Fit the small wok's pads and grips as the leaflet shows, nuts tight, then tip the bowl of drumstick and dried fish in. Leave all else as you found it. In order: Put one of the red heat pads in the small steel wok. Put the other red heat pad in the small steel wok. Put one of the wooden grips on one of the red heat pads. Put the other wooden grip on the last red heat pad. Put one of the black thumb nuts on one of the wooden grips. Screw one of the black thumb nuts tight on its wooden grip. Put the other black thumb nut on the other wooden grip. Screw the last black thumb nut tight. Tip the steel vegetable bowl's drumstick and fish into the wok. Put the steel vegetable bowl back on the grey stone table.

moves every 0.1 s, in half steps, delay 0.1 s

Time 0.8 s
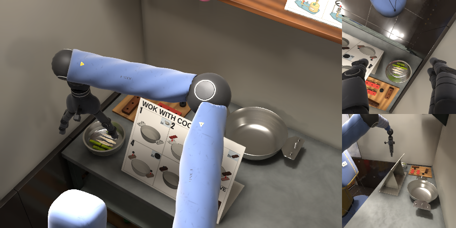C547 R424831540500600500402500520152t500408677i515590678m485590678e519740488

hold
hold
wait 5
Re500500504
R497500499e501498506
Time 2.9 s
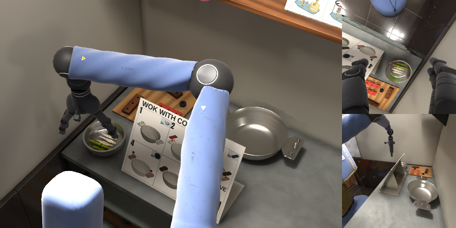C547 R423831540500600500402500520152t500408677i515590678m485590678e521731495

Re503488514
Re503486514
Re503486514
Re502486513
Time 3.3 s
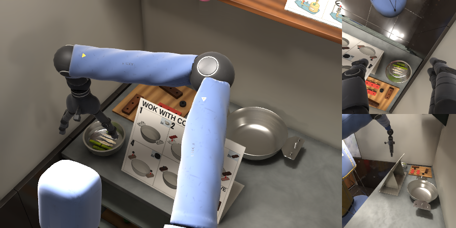C547 R424831540500600500402500520152t500408677i515590678m485590678e522727498

Re502488513
Re502488513
Re502486513
Re500486513
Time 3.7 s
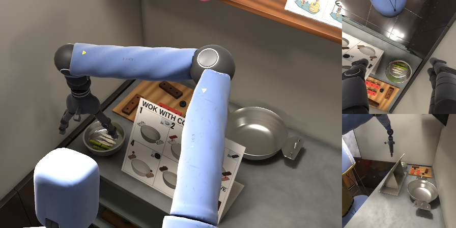C547 R424831540500600500402500520152t500408677i515590678m485590678e522724499

Re500486513
Re501486511
Re501488511
Re501488511
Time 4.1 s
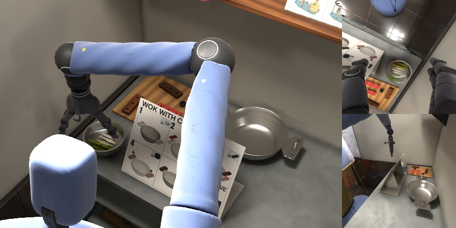C547 R423831540500600500402500520152t500408677i515590678m485590678e522719502

Re498486510
Re500488509
Re500492509
Re499494507
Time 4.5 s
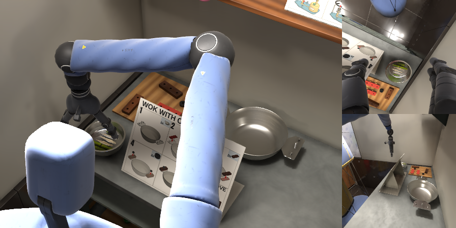C547 R423831540500600499402500520152t500408677i515590678m485590678e522716504

Re500494504
R498496496e500496504
Re500498504
Re500498504
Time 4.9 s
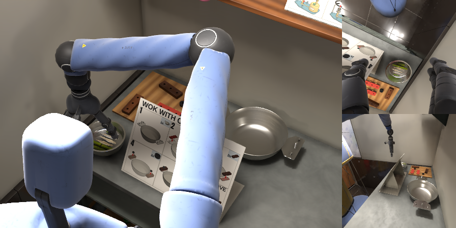C547 R424831540500600500402500520152t500408677i515590678m485590678e521714505

hold
R497496499
hold
hold
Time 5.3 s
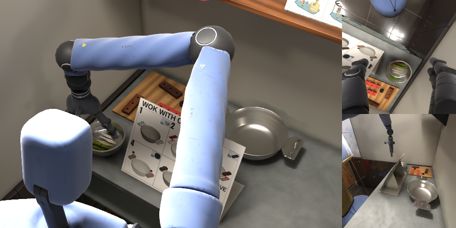C547 R424831540500600500402500520152t500408677i515590678m485590678e521714505

hold
hold
hold
R496498495 B501501499
R496498493 B502502498
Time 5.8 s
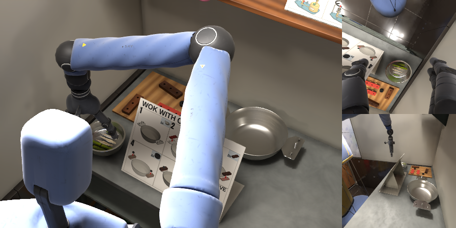C547 R423831540500600500402500520152t500408677i515590678m485590678e521714505

R496498491500498500500 B503503497
R495498489 B504503497
R494498487 B504504496
R495498485500498500500 B505505495
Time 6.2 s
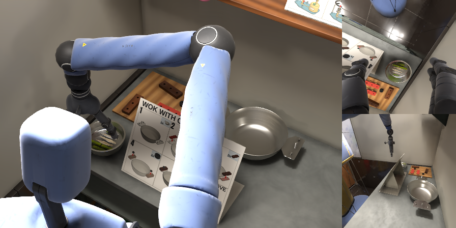C547 R423831540499600500402499520152t500408677i515590678m485590678e522714506

R494496483 B506506495
R494496483500498500500 B506506494
R493498481499496498500 B507507493
R492498477 B508508493
